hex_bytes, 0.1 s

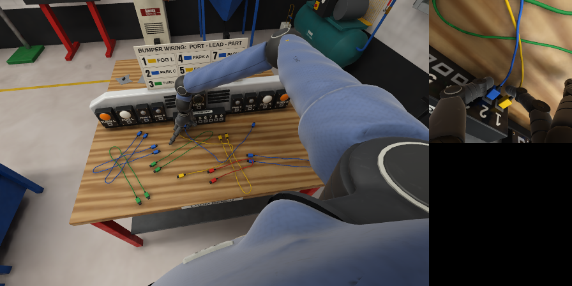R -178 865 759, -11 97 22, -68 8 -73, 76, tips 0 -25 176, 15 126 155, -15 21 178. Base. Head -30 53. Camera 1750, 0 80 60, 100 0 0

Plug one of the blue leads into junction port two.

80080080080080080081580080F80B800800800800800800800800800800800
